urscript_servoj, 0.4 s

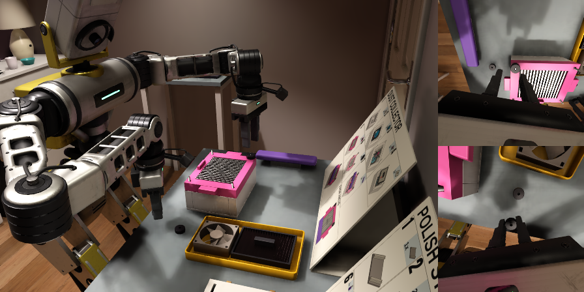R joints 81 43 -87 136 -97 92 -117, 285 -121 851, 0 0 -100, 51 -86 0, 22. L joints 89 38 -78 103 -89 102 54, 434 141 935, 1 0 -100, -19 -98 -1, 37. Torso joints 332. Base. Camera 710 -734 1351, -35 83 -43, 93 36 -6
servoj([1.4165, 0.7476, -1.5262, 2.3752, -1.6967, 1.6074, -2.0487]) # right
rq_move(205) # right
servoj([1.5520, 0.6552, -1.3550, 1.7966, -1.5458, 1.7752, 0.9465]) # left
rq_move(170) # left
set_torso([0.332])
set_base([0.000, 0.000, 0.0000])

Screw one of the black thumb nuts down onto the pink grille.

servoj([1.4786, 0.7444, -1.4593, 2.3748, -1.5853, 1.6513, -2.0449]) # right
rq_move(214) # right
servoj([1.5443, 0.6985, -1.3496, 1.8293, -1.5440, 1.7763, 1.2368]) # left
set_base([0.000, 0.000, 0.0001])
